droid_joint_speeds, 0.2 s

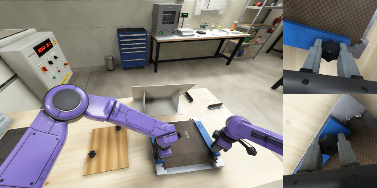R joints 45 103 116 128 -71 -83 5, 344 -414 74, 0 0 -100, -73 69 0, 31. L joints 113 -8 62 101 92 67 -2, 328 -110 77, 0 0 -100, -99 -16 1, 31. Torso joints 808. Base. Camera 134 -6 671, 74 -4 -67, -6 -100 0

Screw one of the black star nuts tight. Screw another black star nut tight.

[-0.11, 0.03, 0.10, -0.01, 0.04, 0.06, 1.94, 1.00, -0.02, 0.01, 0.03, 0.00, -0.04, 0.05, -2.02, 0.78, -0.004, 0.000, 0.000, 0.00]
